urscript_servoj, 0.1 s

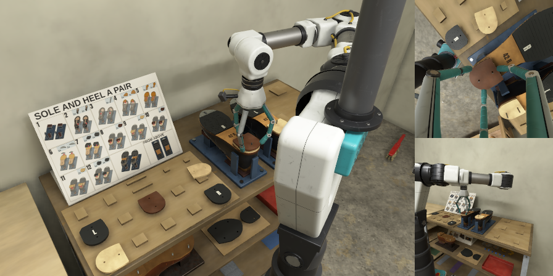R joints 74 80 -75 140 -94 92 -35, 277 -260 144, -1 -1 -100, 8 -100 1, 69, tips 0 -39 199, 35 22 199, -36 21 199. Torso joints 364. Base. Camera -67 510 823, 42 -66 -62, -84 -54 0
servoj([1.3002, 1.3887, -1.3066, 2.4376, -1.6352, 1.6079, -0.6134])
rq_move(154)
set_thumb([0.000, -0.039, 0.199])
set_index([0.035, 0.022, 0.199])
set_middle([-0.036, 0.021, 0.199])
set_torso([0.364])
set_base([0.000, 0.000, 0.0000])

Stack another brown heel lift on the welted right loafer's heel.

servoj([1.2944, 1.3861, -1.3104, 2.4373, -1.6436, 1.6026, -0.6110])
rq_move(176)
set_thumb([0.000, -0.023, 0.196])
set_index([0.011, 0.009, 0.193])
set_middle([-0.012, 0.008, 0.193])
set_base([0.000, 0.000, 0.0003])
